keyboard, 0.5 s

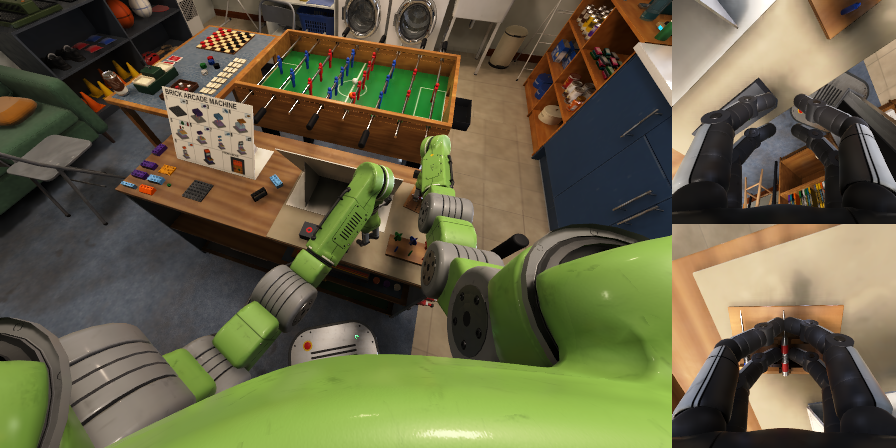R 357 754 550, 16 99 -4, -52 5 -85, 0, tips 18 -6 147, 18 7 147, -18 12 147, -18 -10 147. L 77 646 327, -2 100 -2, 54 -1 -84, 17, tips 18 17 147, 18 -16 147, -18 -16 147, -18 16 147. Base. Camera 1547, 0 87 49, 100 0 0

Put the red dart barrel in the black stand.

R> r2 s1 thumb 0 3 -3 index 0 -8 -5 middle 0 -11 -6 ring 0 8 -5 L> d26 r12 s5 i10 e7 l20
